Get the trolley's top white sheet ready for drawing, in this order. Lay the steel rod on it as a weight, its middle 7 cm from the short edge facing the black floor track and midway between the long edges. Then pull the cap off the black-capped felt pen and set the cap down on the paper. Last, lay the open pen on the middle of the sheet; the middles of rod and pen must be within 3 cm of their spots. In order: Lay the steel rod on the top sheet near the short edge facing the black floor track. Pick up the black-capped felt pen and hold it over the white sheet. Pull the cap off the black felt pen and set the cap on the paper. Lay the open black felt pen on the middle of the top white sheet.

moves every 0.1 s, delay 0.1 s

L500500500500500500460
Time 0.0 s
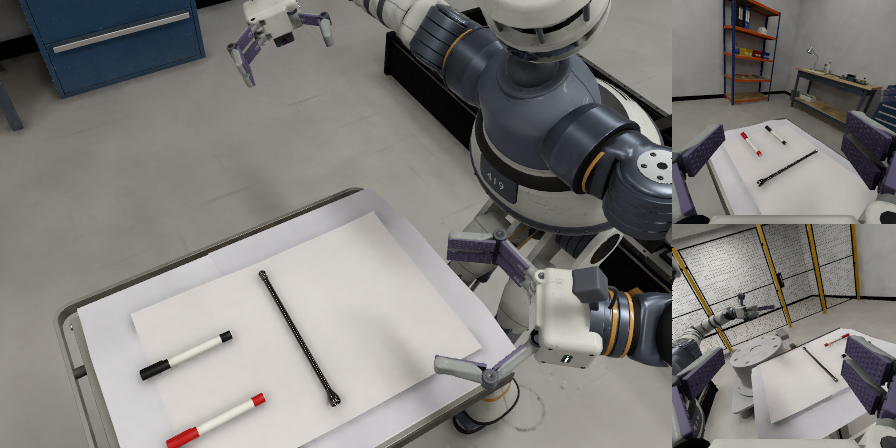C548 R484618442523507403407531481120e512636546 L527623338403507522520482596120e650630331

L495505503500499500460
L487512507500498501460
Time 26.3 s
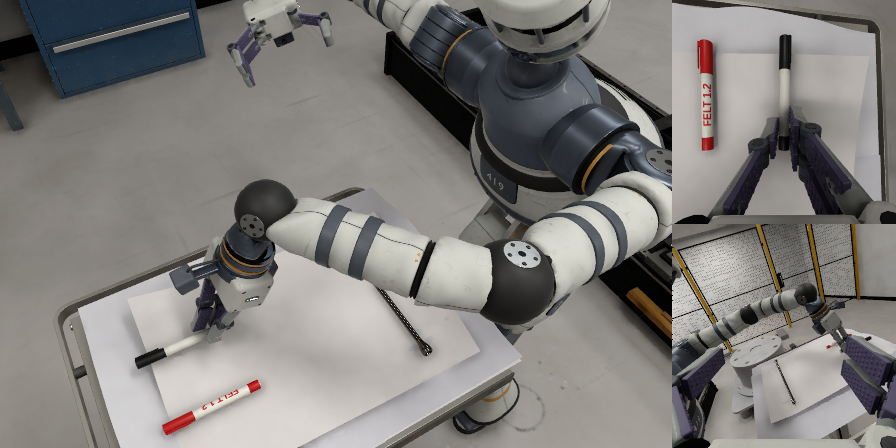C548 R483618441524508403407530480120e511635545 L459669361460592496454484587012e546623343

R495510476507495509460 L509490500500512500500
R494512471508494511500 L511488500500515500500
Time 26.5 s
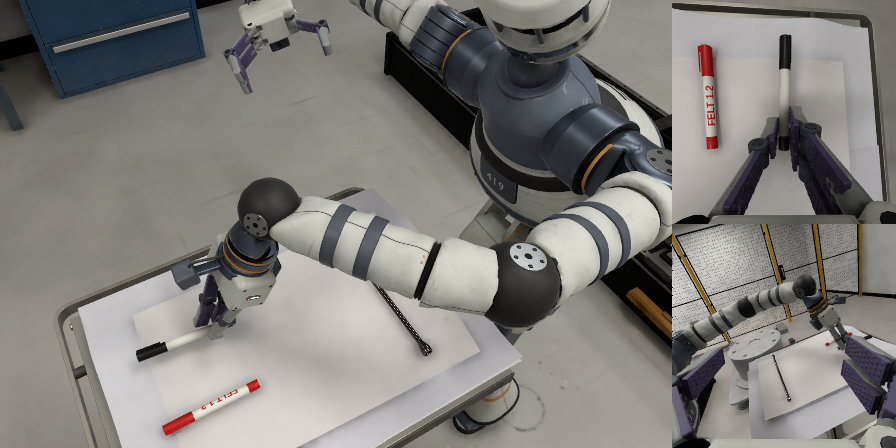C548 R482620436527515405406525477120e506631542 L461667361460592499462484591012e548623341

R494514468510493512500 L512487500500517500500
R494515467510493512460 L514489500500518500500
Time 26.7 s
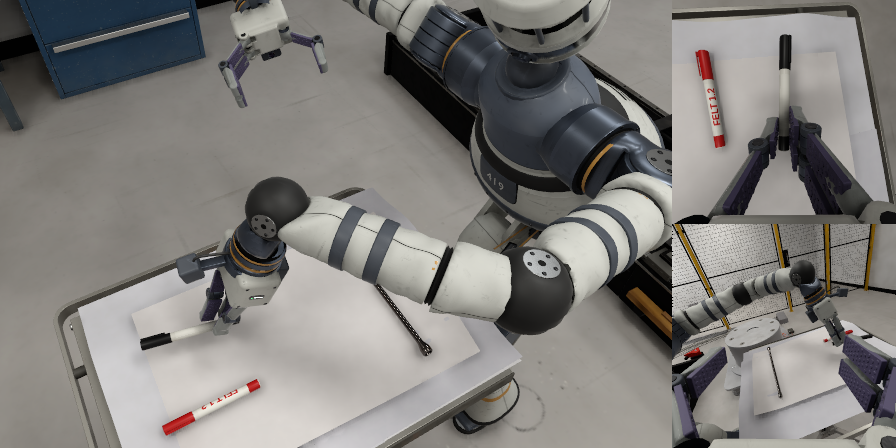C548 R481623429531524408405518473098e500626536 L463664361460591504473484595012e550622339

R493515467510494513460 L515491500500518499500
R493515467510494513460 L515493500500518499500
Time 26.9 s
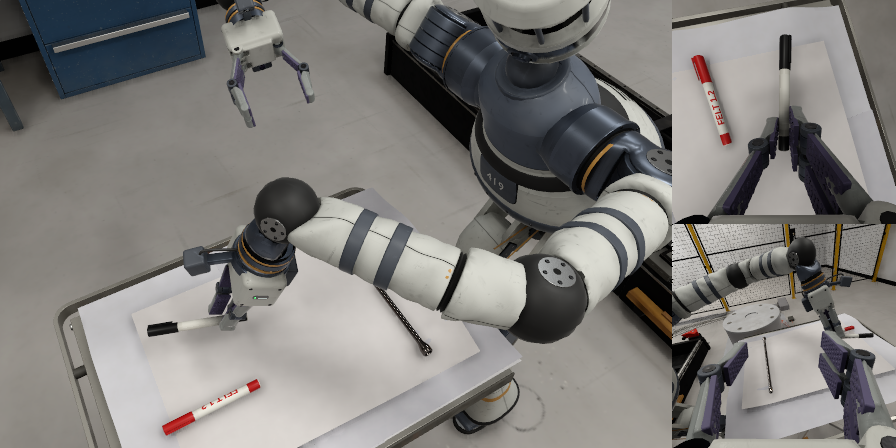C548 R480626422533534412406511469080e494621529 L467662361461592509487485598012e553622336

R493514467510494513460 L516496499501518499500
R493514467510494513460 L518498498501518499500
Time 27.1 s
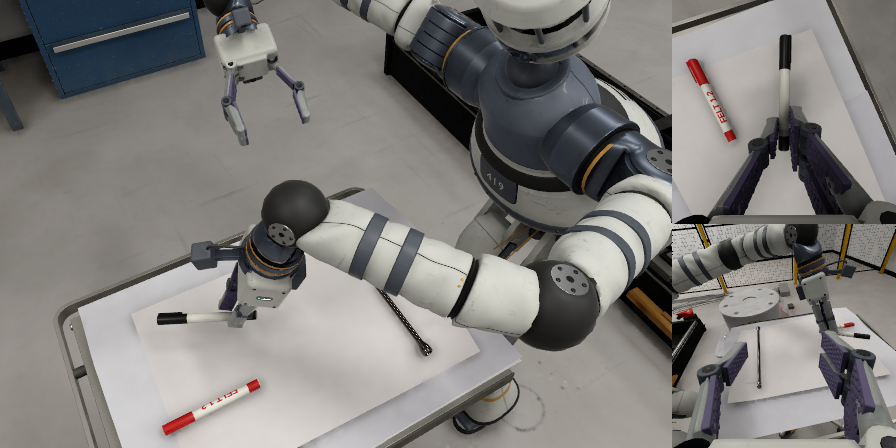C548 R478630415534543417407505465080e490617521 L470661361463592514500485599012e555622334

R493514467510493514500 L519499498500518500500
R493514467510493514500 L519500498500518500500
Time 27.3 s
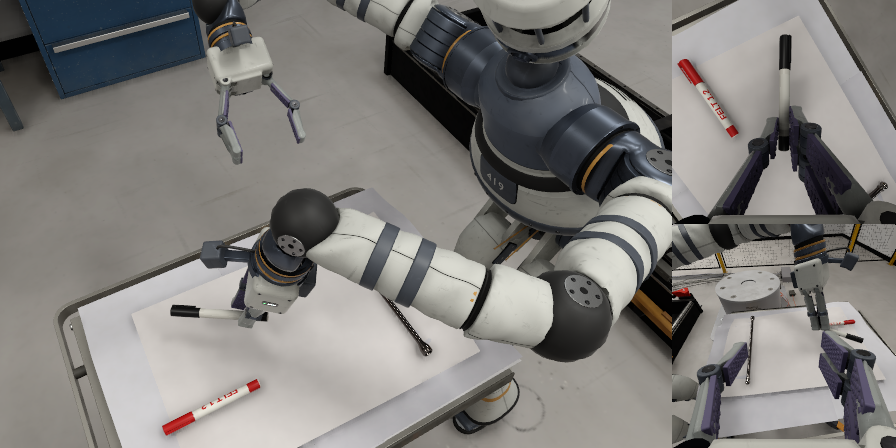C548 R477633408534553422409499459080e486612512 L474661361464591519513485598012e558623331

R492515467510494513500 L520501497501517499500
R492515467510494513464e493487455 L520501497501517499500
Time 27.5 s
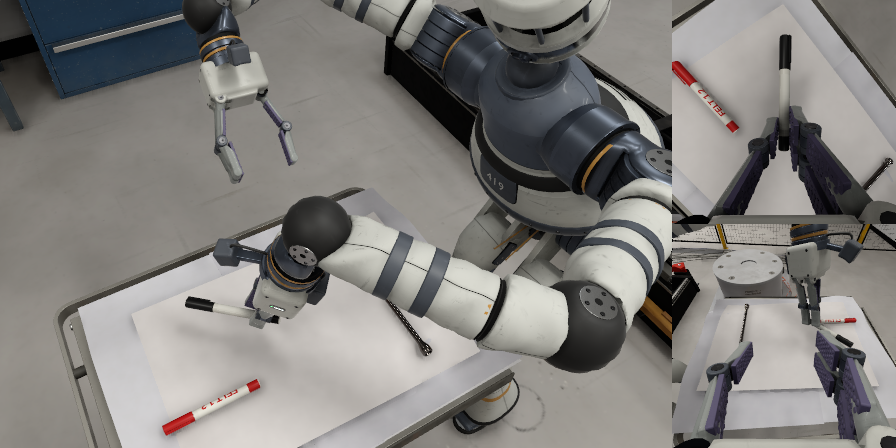C548 R475636400533562428411494454045e484608502 L479661360467592524526484595012e561624329

R494516466509494514500e495490454 L519500498500518499500
R495517466509494514500 L519500498500518499500
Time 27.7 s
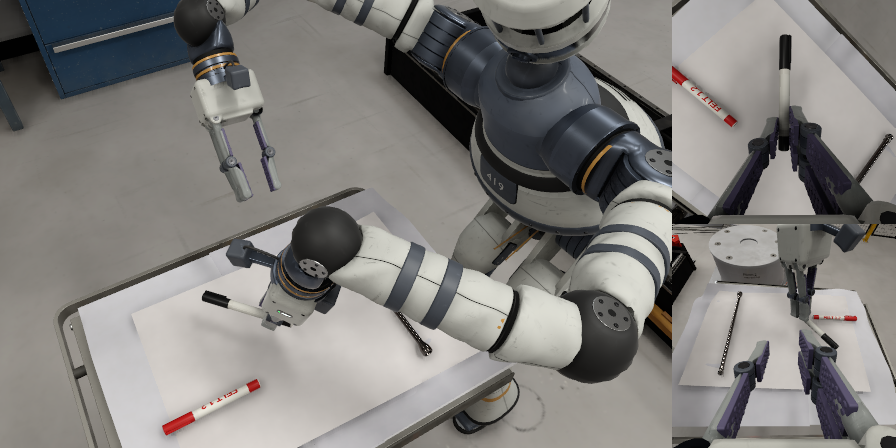C548 R474639393530570435415489448033e483606492 L483661359471592528538484591012e563625327

R498519470510493514500 L519500497500518500500
R501521475510493514500 L519501497500518500500
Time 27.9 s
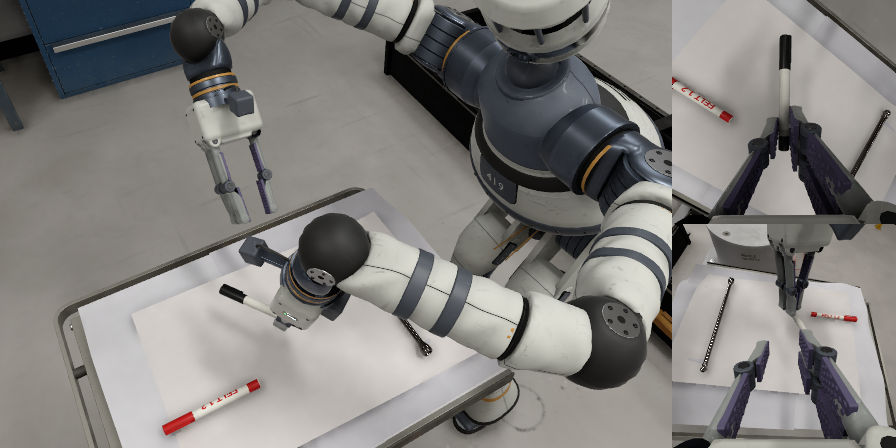C548 R473643387527577442419485443033e483604482 L487661359475591531550485585012e565626326

R506522480509494513500 L519501498500517499500
R509523485509494513500 L517500499500515499500
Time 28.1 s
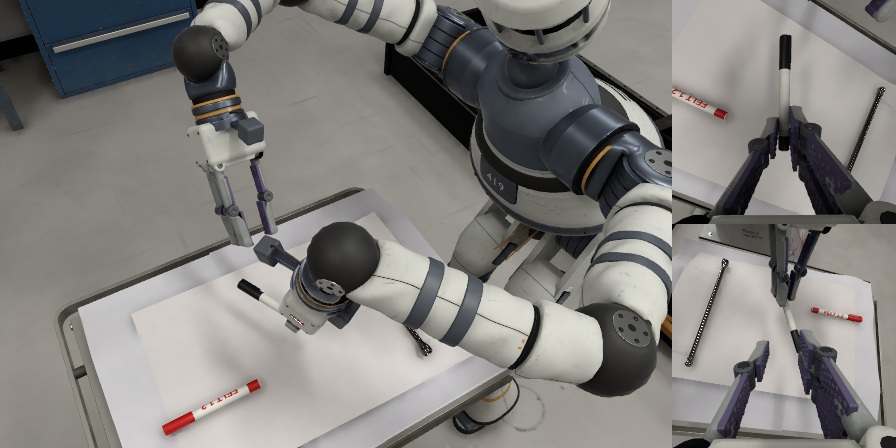C548 R474648382522583449424482437033e484603475 L491661358479592534561485578012e567627325

R509521489507495511500 L513500498500511499500
R508518491505497507500 L508500498500507499500
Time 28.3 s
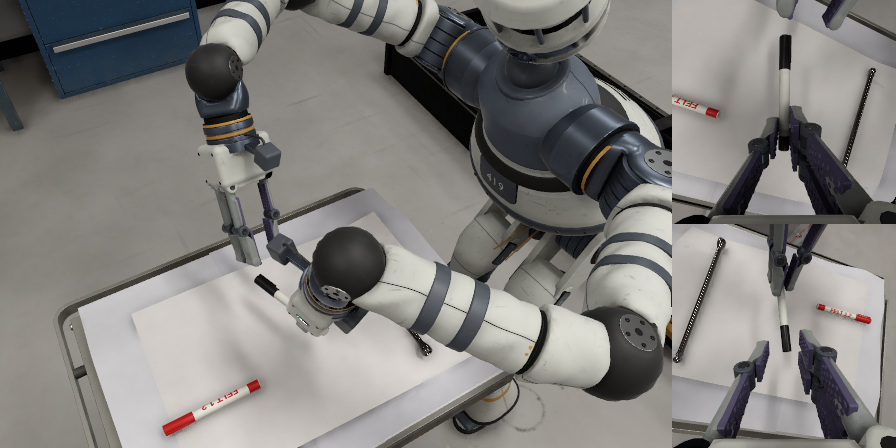C548 R476653379517588455429480433033e486601470 L494661358482592536567485572012e568627324

R507516493503498504500 L503500500501504499500
R507515494 L501500500
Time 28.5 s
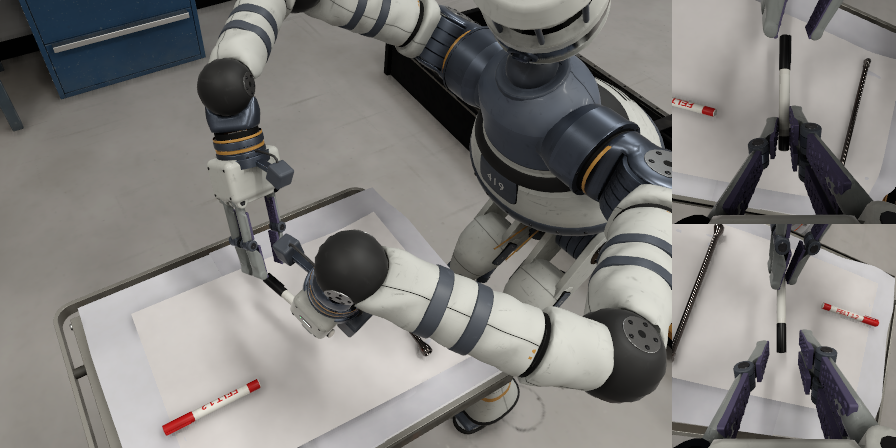C548 R478656378515589458430480431033e486601467 L495661358484592537570484570012e568627324

R505514495e497507497 L500500500500500500500
R504513496
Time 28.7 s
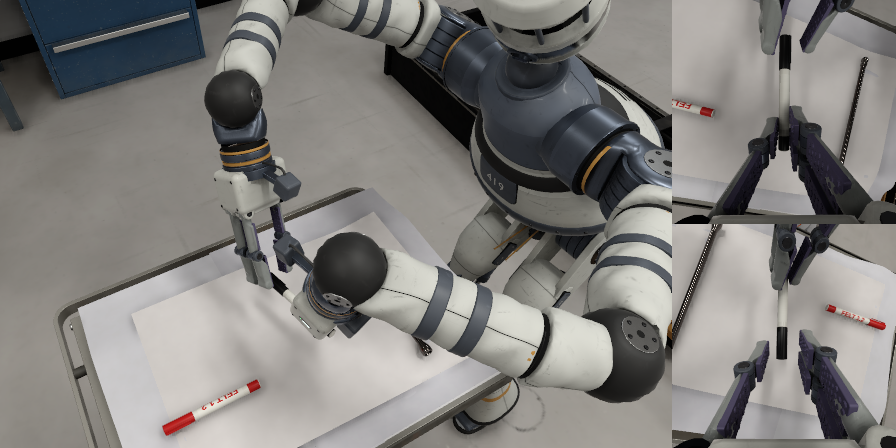C548 R479660376515590458431479431033e486603466 L495661358484591537570484570012e568627324

R503508497
hold
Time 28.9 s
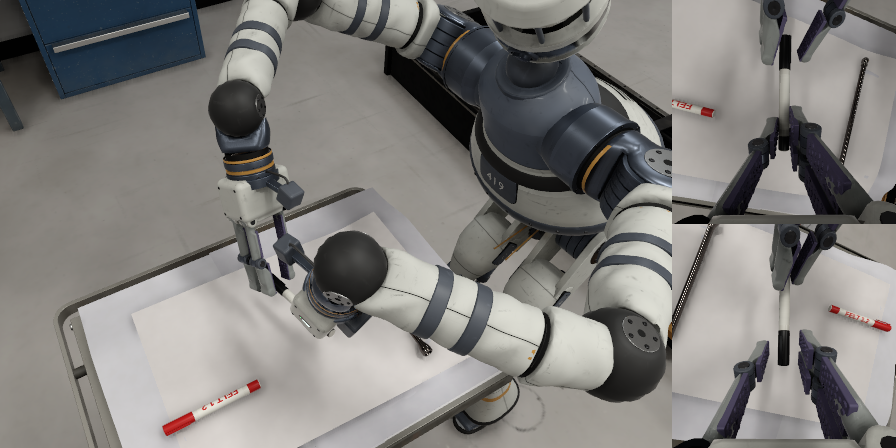C548 R480662376515590458430479431033e486603466 L495661358484592537570484570012e568627324

hold
hold
R501500499
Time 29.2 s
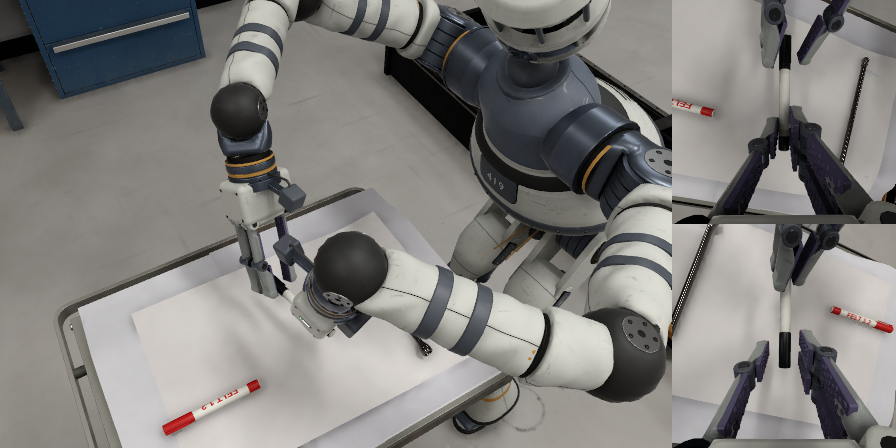C548 R480662376515590458430479431033e486603466 L495661358484592537570484570012e568627324

R502500498500500500474
hold
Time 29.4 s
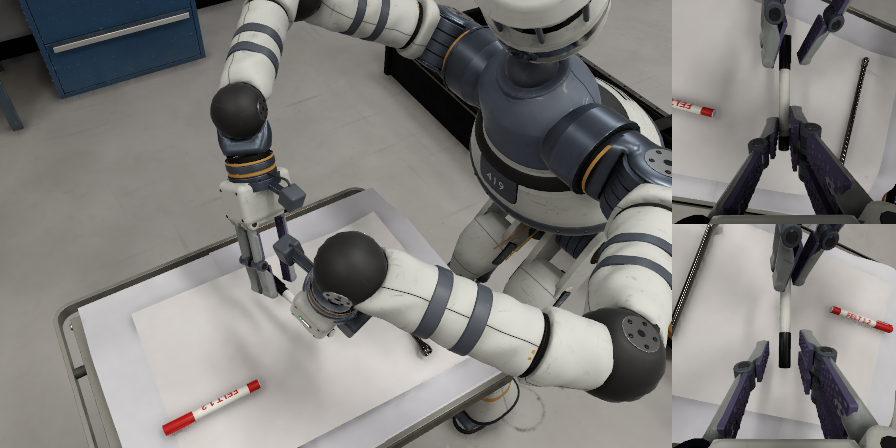C548 R480662375515590458430479431033e486603465 L495661358484592537570484570012e568627324

hold
hold
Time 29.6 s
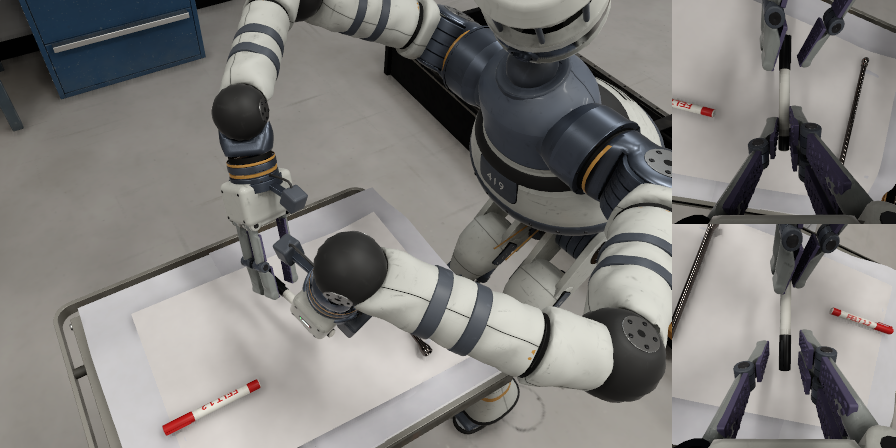C548 R480662375515590458430479431026e486603465 L495661358484592537570484570012e568627324

hold
hold
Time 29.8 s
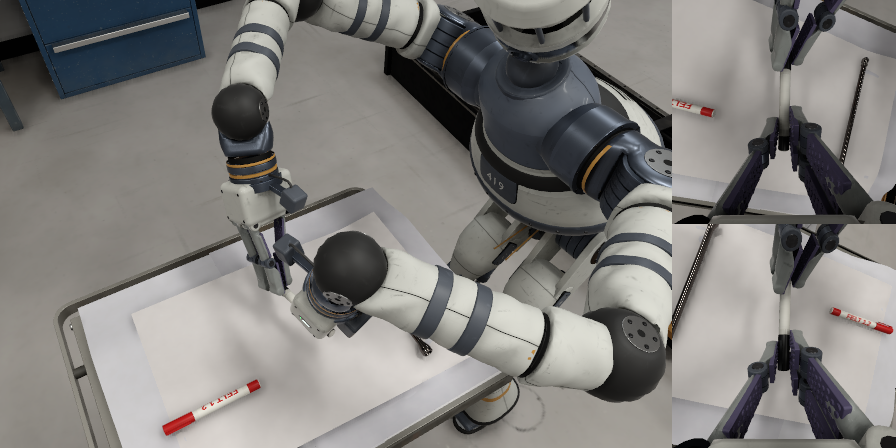C548 R480662375515590458430479431012e486603465 L495661358484592537570484570012e568627324

hold
R500500500500500500495
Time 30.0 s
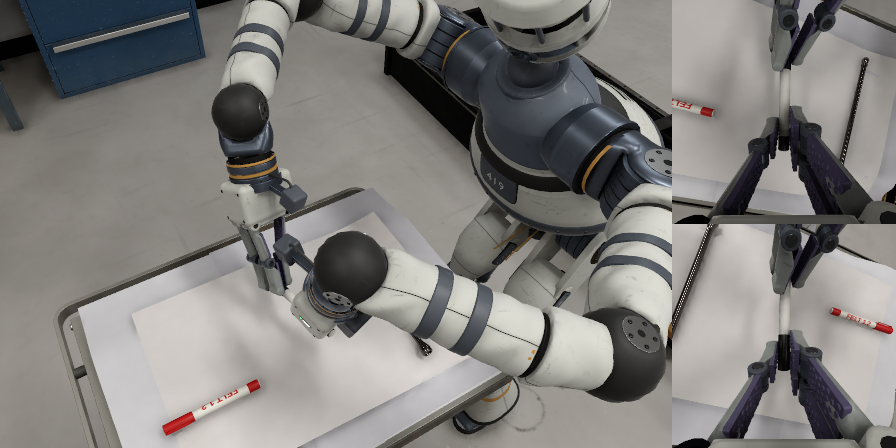C548 R480662375515590458430479431012e486603465 L495661358484592537570484570012e568627324

hold
R499500502
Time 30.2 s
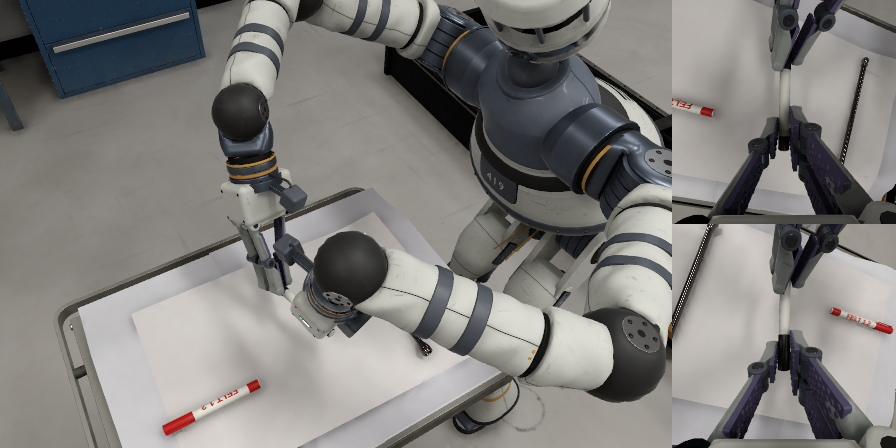C548 R480662375515590458430479431012e486603465 L495661358484592537570484570012e568627324

R497500503
R495500505
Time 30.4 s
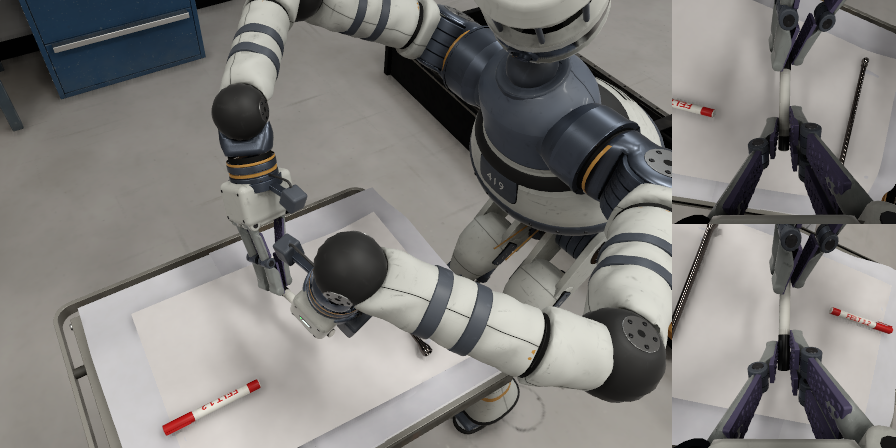C548 R480662375515589458430479432012e486603466 L495661358484591537570484570012e568627324

R492500508500500500500
R488500512
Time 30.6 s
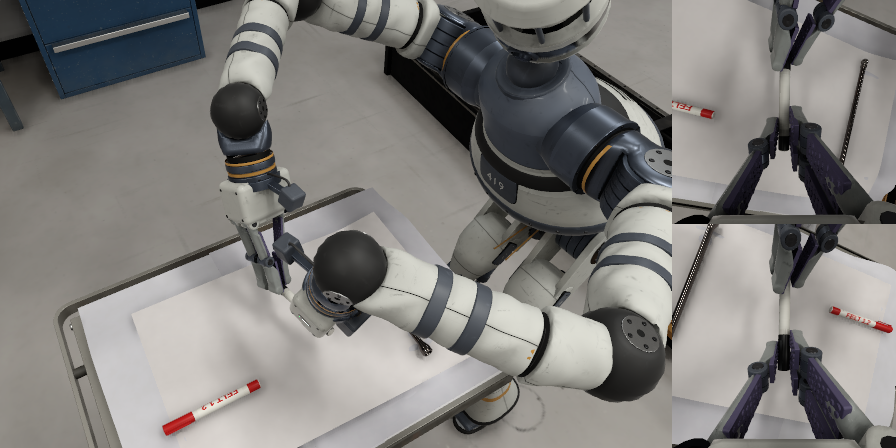C548 R479662377515589458430479431012e485603467 L495661358484591537570484570012e568627324

R487500514
R486500514
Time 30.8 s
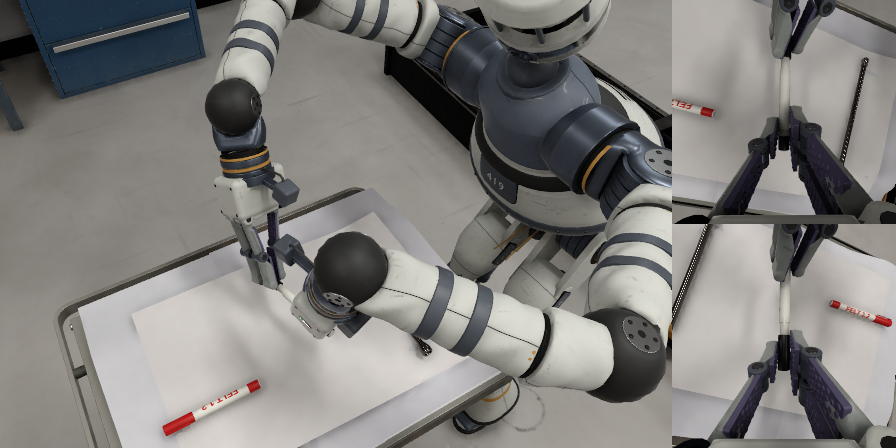C548 R476662379515589457430479432012e484604470 L495661358484591537570484570012e568627324

R486500514
R491501509
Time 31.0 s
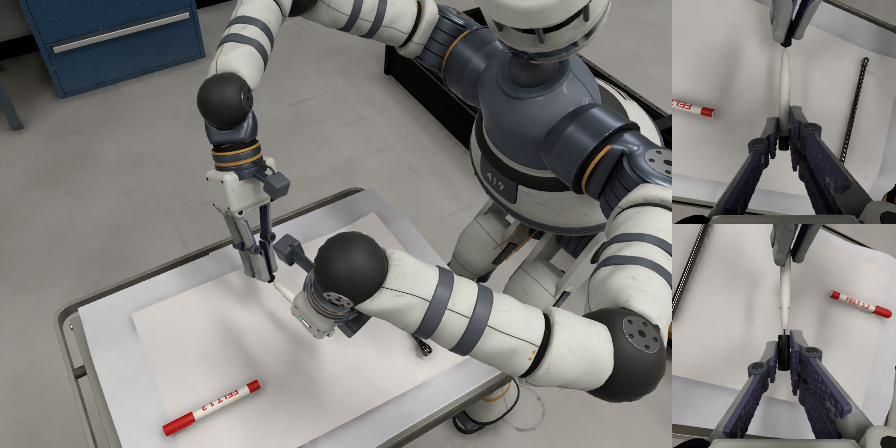C548 R473662382515589457430479432012e484604472 L495661358484592537570484570012e568627324

hold
hold
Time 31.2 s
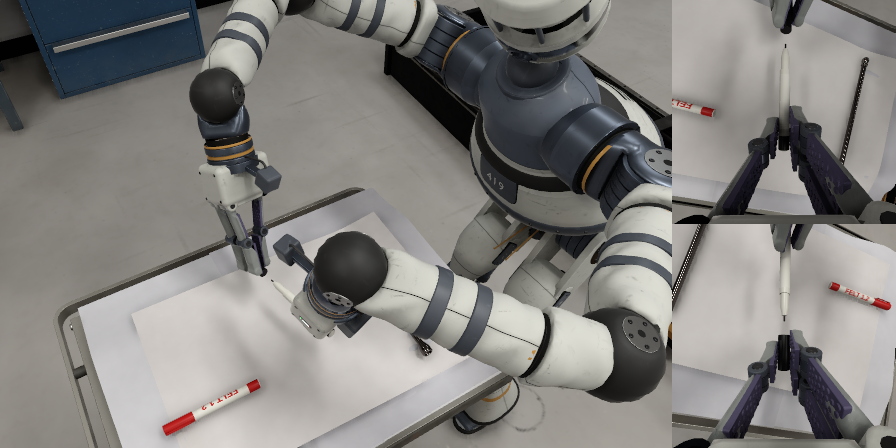C548 R472662384515589457430479432012e484604473 L495661358484592537570484570012e568627324

hold
R508503504501503500500
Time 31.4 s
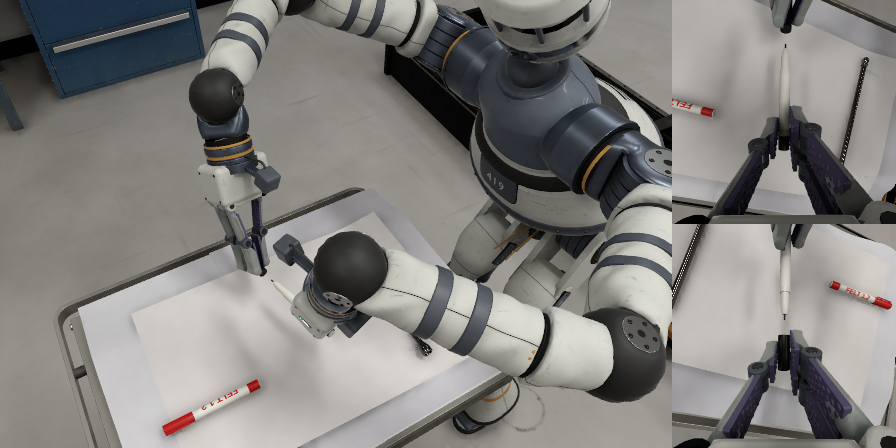C548 R472662384515589458430479432012e484604472 L495661358484592537570484570012e568627324

R517508508502506500500
R523511511503509500500e504489510
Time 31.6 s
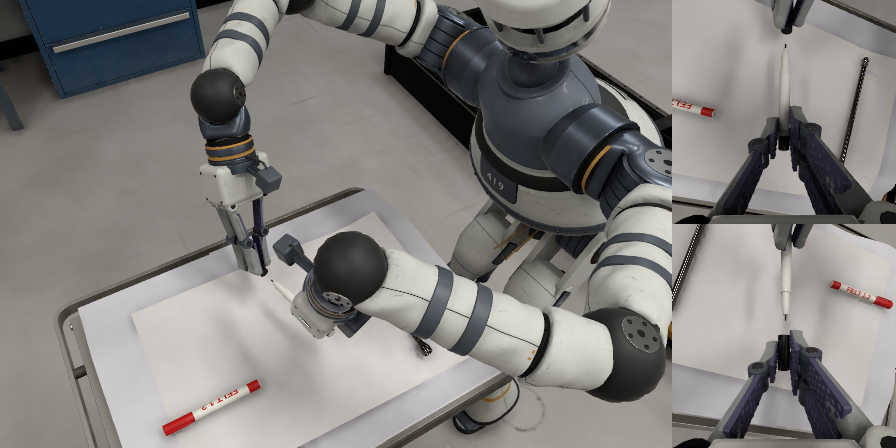C548 R474663385513590458428480434012e484602474 L495661358484592537570484570012e568627324

R524514513504509500500e505489509
R520517511503506500500
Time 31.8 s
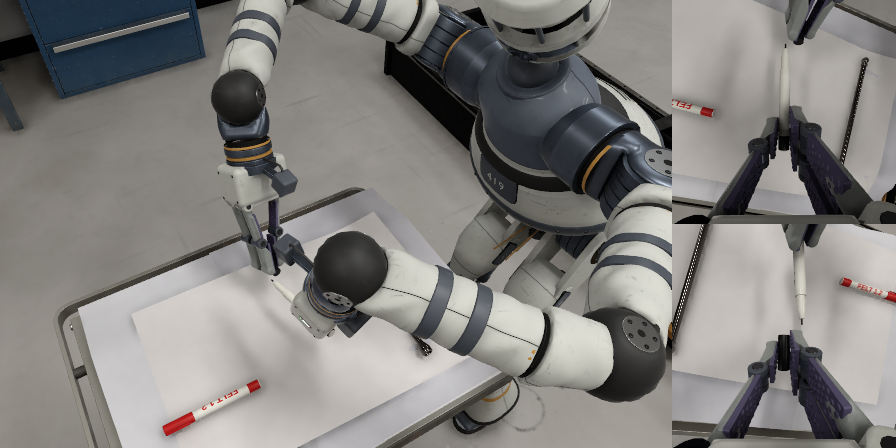C548 R479666387510591459424481439012e486600477 L495661358484592537570484570012e568627324

R515517508502503499500
R509514504 L500500500
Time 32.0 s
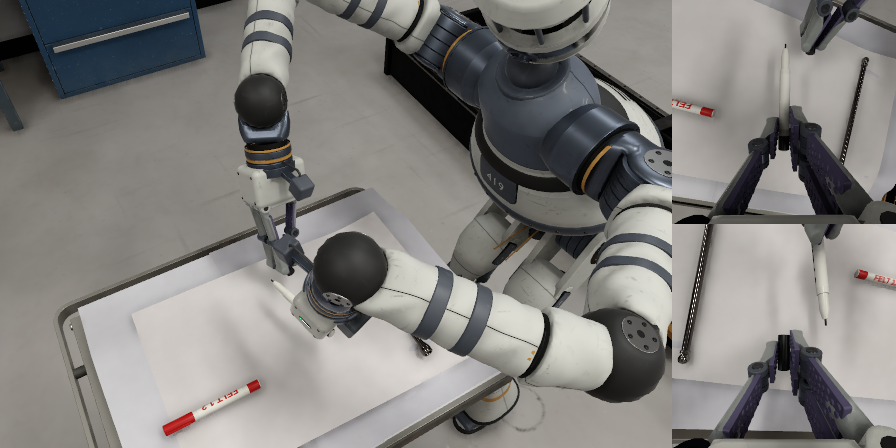C548 R483669390508591460421482441012e486599477 L495661358484592537570484570012e568627324

R505511502
R501509501
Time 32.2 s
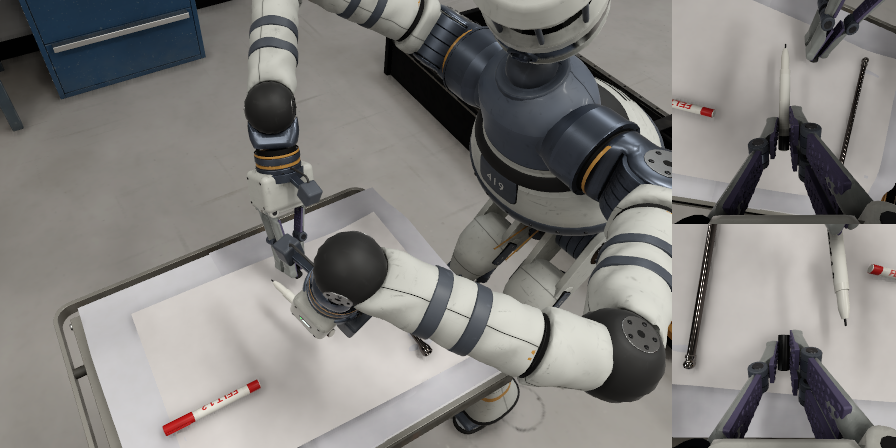C548 R485672390509592461421483441012e486599477 L495661358484592537570484570012e568627324

R500507501
R500504500
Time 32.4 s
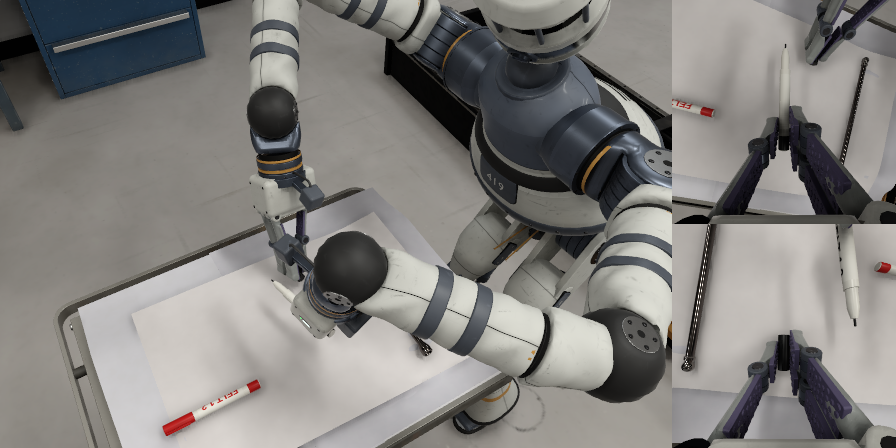C548 R485674390509592461421483441012e486599477 L495661358484592537570484570012e568627324

hold
hold
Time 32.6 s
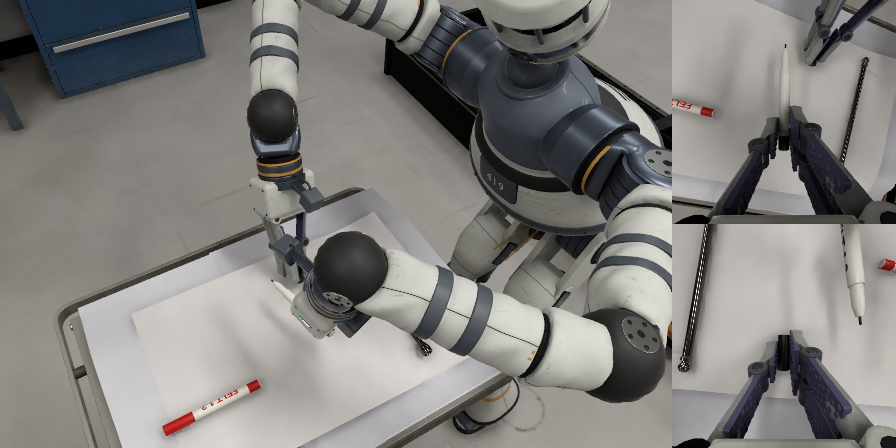C548 R485675390509592461421483441012e486600476 L495661358484592537570484570012e568627324

hold
R500500500
R500501500
hold
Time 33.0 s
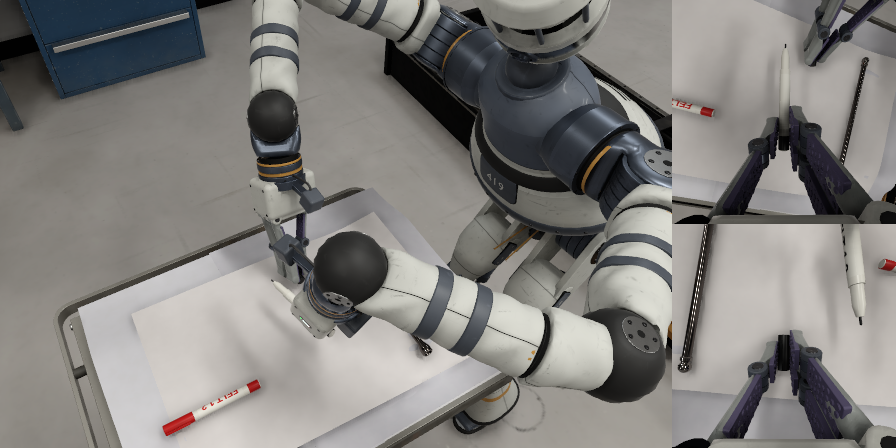C548 R485675390509592461421483441012e486600476 L495661358484592537570484570012e568627324

R500502500
hold
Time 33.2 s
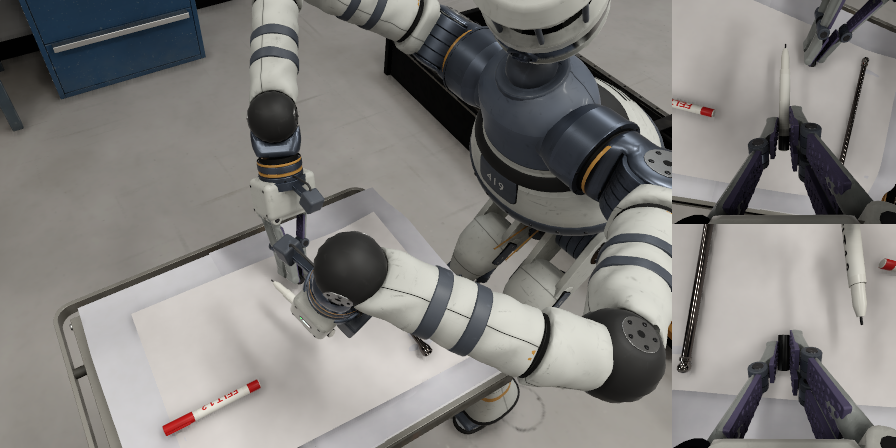C548 R485675390509592461421483441012e486600476 L495661358484592537570484570012e568627324

R500501500500500500514
R500500500500500500512
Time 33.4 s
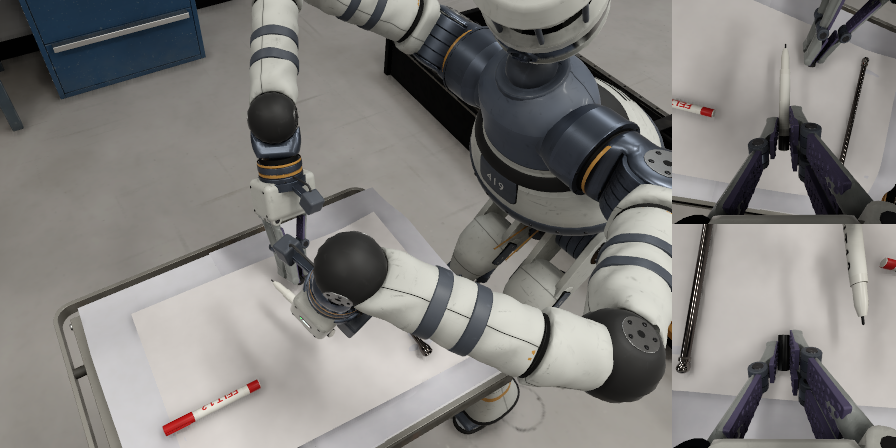C548 R485675390509592461421483441012e486600476 L495661358484592537570484570012e568627324

hold
hold
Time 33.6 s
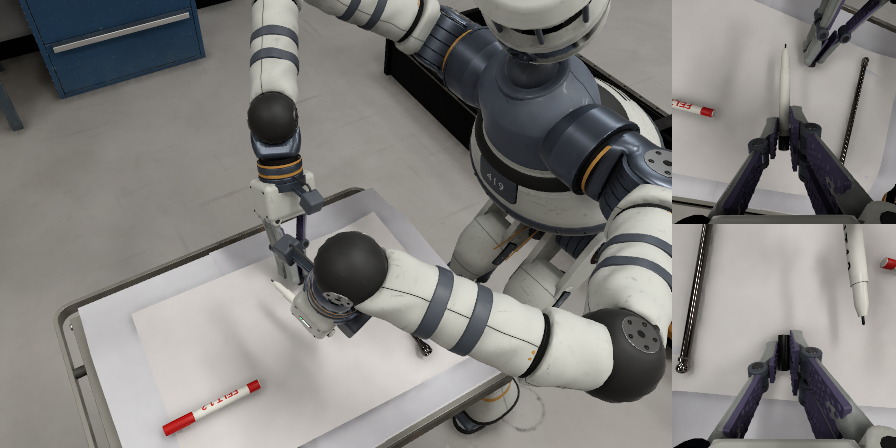C548 R485675390509592461421483441012e486600476 L495661358484592537570484570012e568627324

hold
hold
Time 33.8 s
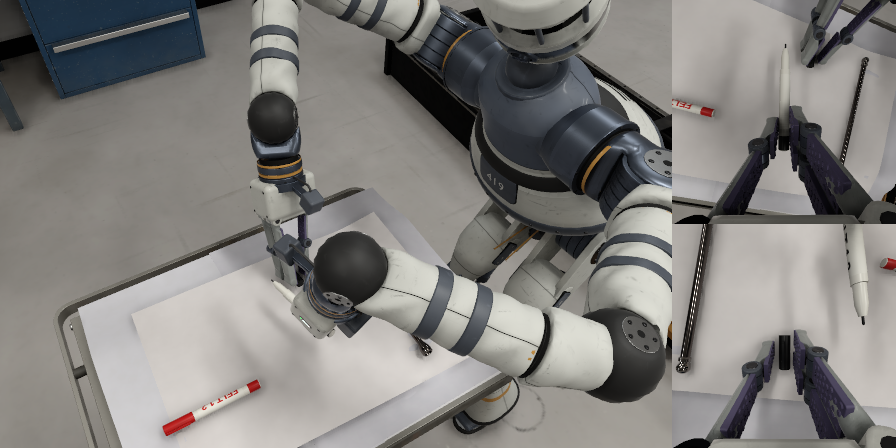C548 R485675390509592461421483441024e486600476 L495661358484592537570484570012e568627324

hold
hold
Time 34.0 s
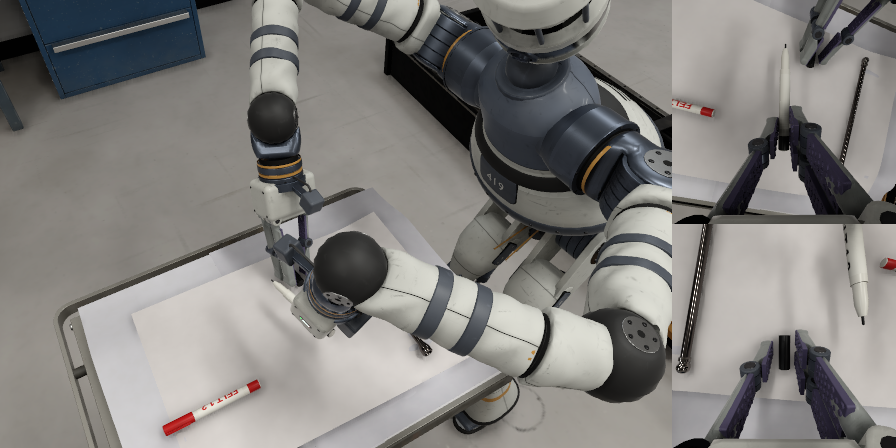C548 R485675390509592461421483441024e486600476 L495661358484592537570484570012e568627324

hold
hold
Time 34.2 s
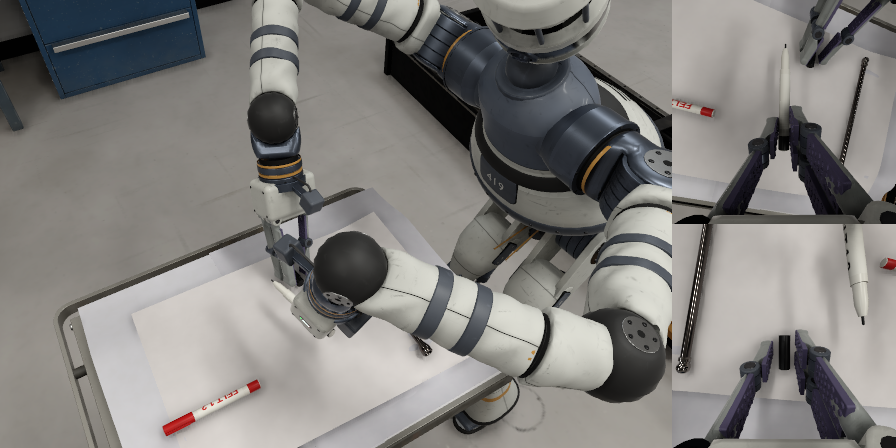C548 R485675390509592461421483441024e486600476 L495661358484592537570484570012e568627324

hold
R500498500
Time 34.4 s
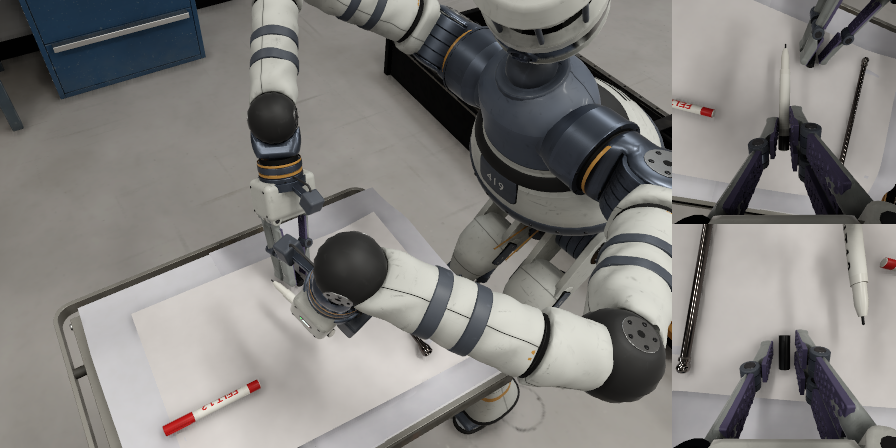C548 R485675390509592461421483441024e486600476 L495661358484592537570484570012e568627324

R500495500 L500501500
R500492500 L500506500
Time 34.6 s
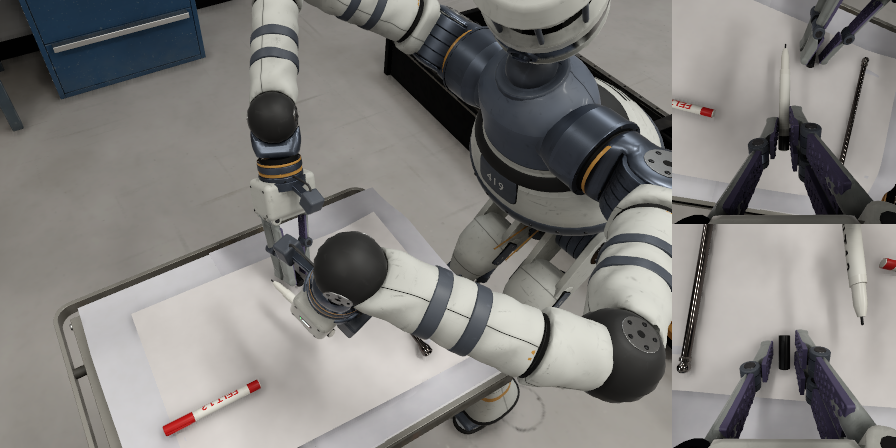C548 R485674390509592461421483441024e486599476 L495661358484592537570484570012e568627324

R500488501 L500512500
R499482505e501496509 L500516500
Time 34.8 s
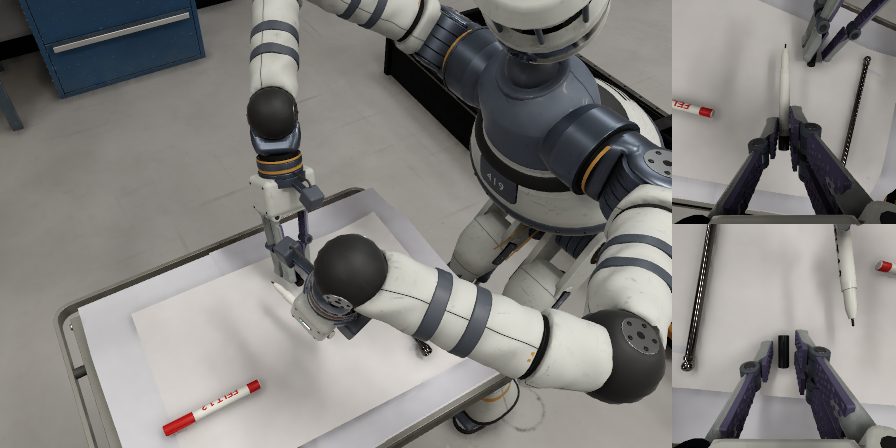C548 R485672391509592461421483441024e486598477 L495663358484592537570484570012e568628324

R497477512500501500540e502494516 L500517500
R493474523500504500540e505491526 L500516500
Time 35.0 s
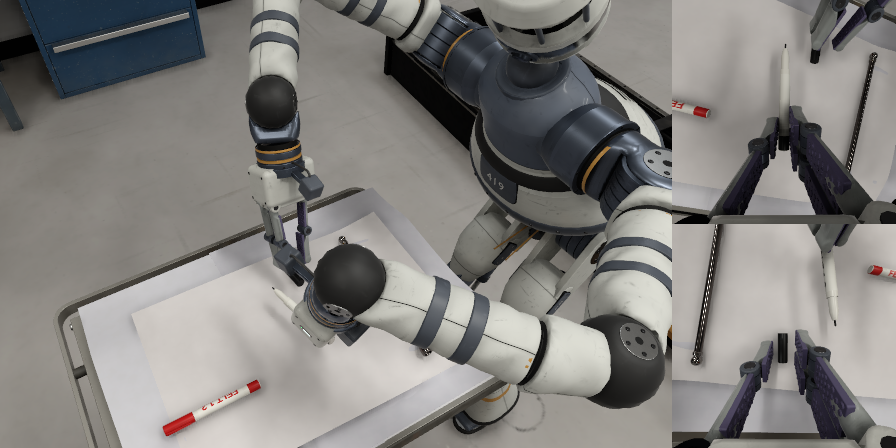C548 R484667393509592461421482442024e487597481 L495667358484592537570484570012e568630323

R490473534501507499540e507491536 L500516499
R488475542501510498540e506498544 L500512500
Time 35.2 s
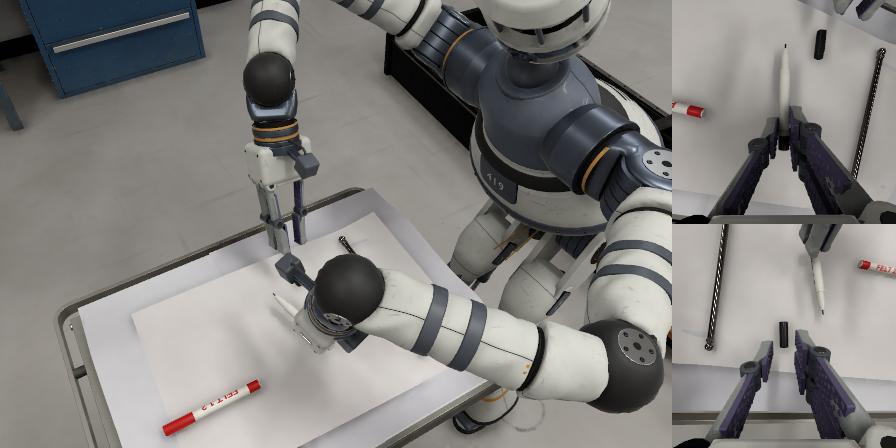C548 R482661400507591460418483446029e488595488 L495671358484592537570484570012e569632323

R487477547501512498540e503509550 L500508500
R487480547501513498523e501519548 L500506500
